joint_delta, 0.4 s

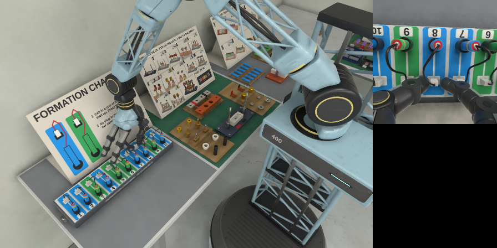R joints 54 48 -6 105 20 36 -81, 419 -507 61, 5 16 -99, 99 10 7, 16, tips 0 -21 176, 30 124 157, 0 19 178, -30 125 157. Torso joints 579. Base. Camera 779 184 915, -48 -52 -70, -74 67 1

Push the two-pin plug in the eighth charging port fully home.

R500500500500500500500484t500501500i500500500m500492500r500500500 B500500500
